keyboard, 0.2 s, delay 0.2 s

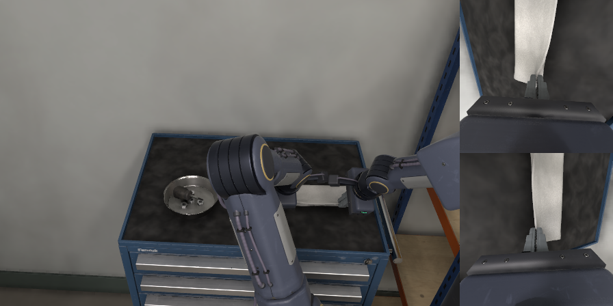R 310 857 832, -18 87 46, -1 -47 89, 2. L 143 857 848, -1 88 47, 1 47 -88, 3. Camera 891, 0 64 77, 100 -1 0

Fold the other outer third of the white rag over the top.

R> z20 L> z16
